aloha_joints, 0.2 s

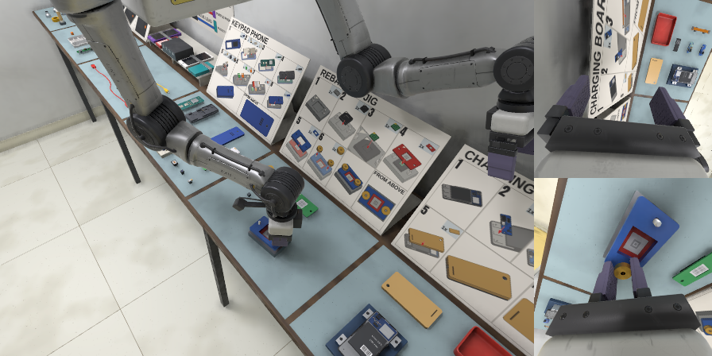R joints -3 -7 -23 86 -8 -85 155, 344 -48 52, 0 0 -100, -74 67 0, 24. L joints 31 6 -1 90 6 -99 0, 617 274 329, 38 0 -93, 0 -100 0, 94. Torso joints 597. Base. Camera 683 -358 747, -54 43 -73, 62 79 0
[0.534, 0.104, -0.009, 1.578, 0.104, -1.725, 0.007, 1.00, -0.055, -0.122, -0.393, 1.495, -0.136, -1.492, 2.705, 0.26, 0.597, 0.000, 0.000, 0.000]

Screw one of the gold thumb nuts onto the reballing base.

[0.534, 0.104, -0.009, 1.578, 0.104, -1.725, 0.007, 1.00, -0.055, -0.122, -0.393, 1.495, -0.136, -1.492, 2.704, 0.41, 0.597, 0.000, 0.000, 0.000]
